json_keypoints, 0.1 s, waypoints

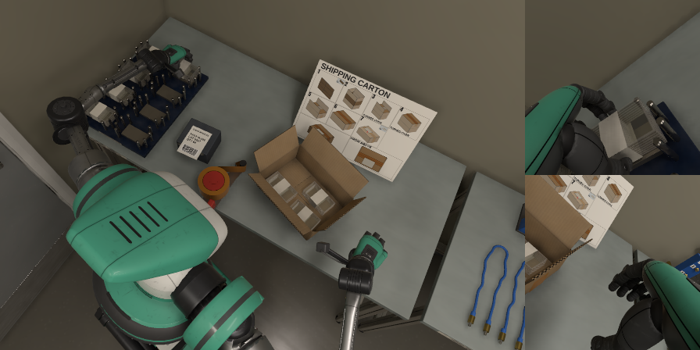R 431 -333 1059, 14 1 -99, 99 8 14, 62, tips 15 8 125, 21 86 125, 4 86 126, -13 86 122, -27 88 109. L 578 578 894, 20 5 -98, -95 -24 -21, 51, tips 15 -12 124, 24 -78 125, 6 -78 125, -9 -40 59, -21 -40 54. Base. Camera -2 -267 2122, 35 24 -91, 69 -72 8
{"right": {"points": [414.4, -334.4, 1178.0, 390.6, -336.1, 1053.4, 471.9, -329.2, 1065.0], "thumb": [14.8, 8.1, 124.7], "index": [21.1, 85.5, 125.3], "middle": [4.5, 85.6, 125.7], "ring": [-12.5, 86.1, 121.7], "little": [-27.2, 88.5, 109.4]}, "left": {"points": [553.1, 571.4, 1011.1, 543.9, 569.0, 886.3, 611.2, 586.3, 901.3], "thumb": [15.2, -12.3, 124.5], "index": [23.7, -78.3, 125.3], "middle": [6.4, -78.4, 125.4], "ring": [-9.5, -40.0, 59.3], "little": [-21.1, -39.6, 53.9]}, "base": [0.0, 0.0, 0.000]}

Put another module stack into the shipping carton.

{"right": {"points": [415.6, -333.7, 1178.2, 390.8, -336.1, 1053.8, 472.3, -328.5, 1064.8], "thumb": [14.9, 8.1, 124.7], "index": [21.1, 85.4, 125.4], "middle": [4.2, 84.9, 125.7], "ring": [-12.3, 85.8, 121.2], "little": [-27.4, 87.9, 109.5]}, "left": {"points": [553.0, 571.4, 1051.1, 550.7, 570.7, 927.9, 604.3, 584.5, 939.8], "thumb": [16.1, -30.4, 122.3], "index": [22.5, -69.4, 124.2], "middle": [6.2, -68.4, 123.3], "ring": [-9.5, -41.0, 57.3], "little": [-21.2, -40.6, 51.9]}, "base": [0.1, -0.1, 0.000]}
